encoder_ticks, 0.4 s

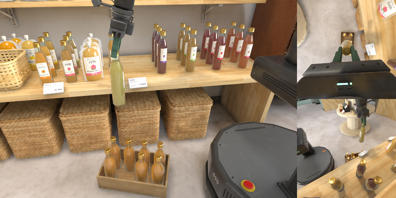R joints -81 54 68 -1 42 3, 227 639 673, 5 26 -97, 98 -20 0, 26. Torso joints 255. Camera -460 628 891, 84 -13 -52, -16 -99 0
1123,2667,2827,2035,2524,2088,26,255

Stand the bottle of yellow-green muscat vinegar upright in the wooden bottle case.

1089,2753,2845,2046,2424,2051,0,255
